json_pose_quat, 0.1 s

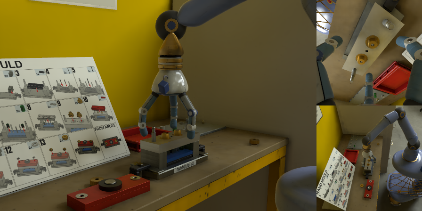R 456 201 93, 0 0 -100, 100 7 0, 113, tips 0 -64 147, 55 33 146, -56 32 146. Base. Camera -137 834 295, 70 -70 -16, -71 -71 1
{"arm": {"position": [0.456, 0.201, 0.093], "rotation": [0.001, -0.681, -0.732, 0.001], "gripper": 0.113, "thumb": [0.000, -0.064, 0.147], "index": [0.055, 0.033, 0.146], "middle": [-0.056, 0.032, 0.146]}, "base": [0.000, 0.000, 0.000]}

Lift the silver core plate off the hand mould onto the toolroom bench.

{"arm": {"position": [0.456, 0.201, 0.078], "rotation": [0.000, -0.681, -0.732, -0.001], "thumb": [0.000, -0.064, 0.146]}}
